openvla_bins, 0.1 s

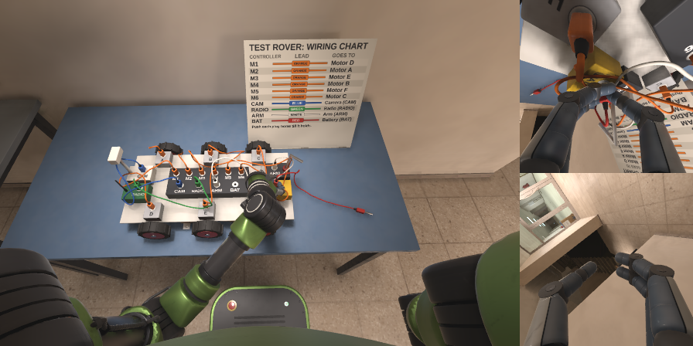R 858 190 395, 87 3 50, -50 6 87, 26, tips 0 -22 146, 12 21 147, -12 21 147. L 43 33 802, 34 -2 94, -64 -74 22, 0, tips 0 8 143, 12 4 141, -12 -13 147. Base. Head -1 60. Camera 1647, 0 -50 -87

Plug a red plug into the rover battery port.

128 128 128 128 128 128 53 128 128 128 128 128 128 128 128 128 128 127 126 128 128 128 0 128 128 128 128 128 128 128 128 128 128 128 128 128 128
